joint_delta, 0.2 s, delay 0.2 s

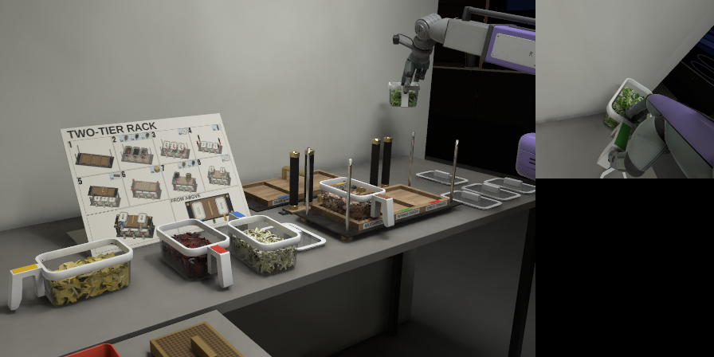R joints -17 100 125 -19 -66 47, 744 174 1100, 7 16 -99, 91 -41 0, 50, tips 15 15 122, 23 79 123, 6 80 123, -8 29 64, -17 31 57. Torso joints 692. Base. Camera -861 993 1274, 94 -21 -27, -21 -98 0

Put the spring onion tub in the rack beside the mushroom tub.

R499500498496503502485t503538487i498478496m499479494r500500499l501500501 B439535499
